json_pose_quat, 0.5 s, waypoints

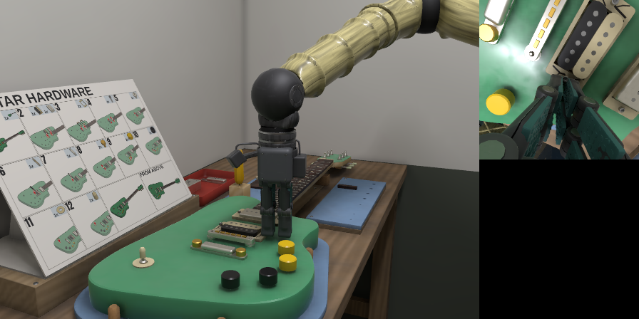R 660 -177 68, -1 0 -100, 13 -99 0, 5. Base. Camera 469 568 379, 32 -92 -24, -94 -33 0
{"arm": {"position": [0.660, -0.177, 0.068], "rotation": [0.001, -0.998, -0.064, 0.005], "gripper": 0.005}, "base": [0.000, 0.000, 0.000]}

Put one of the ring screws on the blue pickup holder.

{"arm": {"position": [0.662, -0.177, 0.068], "rotation": [0.003, -0.998, -0.064, 0.001], "gripper": 0.020}}
